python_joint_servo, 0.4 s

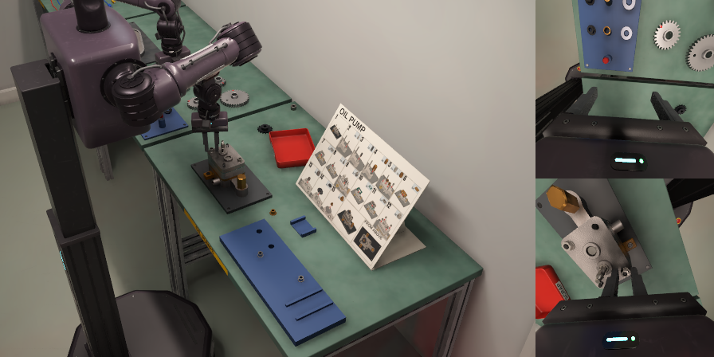R joints 99 -10 -127 94 -51 7 -52, 365 68 87, 0 -1 -100, -91 42 0, 21. L joints 102 80 -114 119 -77 -5 39, 371 355 172, 0 0 -100, 100 1 0, 98. Torso joints 892. Base. Camera -247 -1406 1256, 37 68 -63, 87 -49 0
right.servo_j([1.736, -0.168, -2.223, 1.639, -0.886, 0.118, -0.913])
right.gripper.move(0.021)
left.servo_j([1.777, 1.395, -1.998, 2.076, -1.352, -0.081, 0.674])
left.gripper.move(0.098)
torso.move(0.892)
base.move(0.000, 0.000, 0.000)

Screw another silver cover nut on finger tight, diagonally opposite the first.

right.servo_j([1.732, -0.170, -2.224, 1.634, -0.890, 0.120, -1.862])
left.servo_j([1.774, 1.394, -2.000, 2.074, -1.348, -0.083, 0.673])
torso.move(0.893)
